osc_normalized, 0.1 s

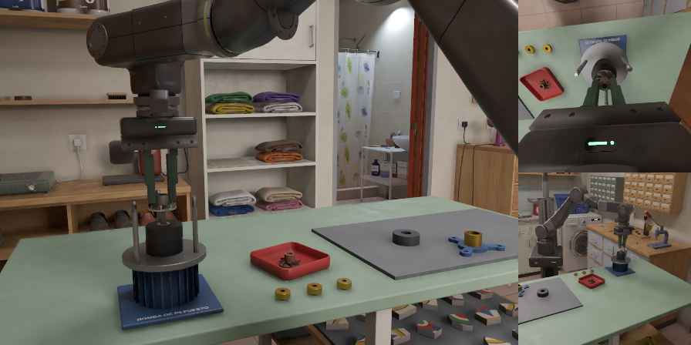R 503 511 180, 0 0 -100, -35 94 0, 20. Camera -165 350 318, 99 1 -16, 1 -100 -1

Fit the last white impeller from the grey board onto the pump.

[0.000, 0.000, 0.000, 0.000, 0.000, 0.000, 0.74]
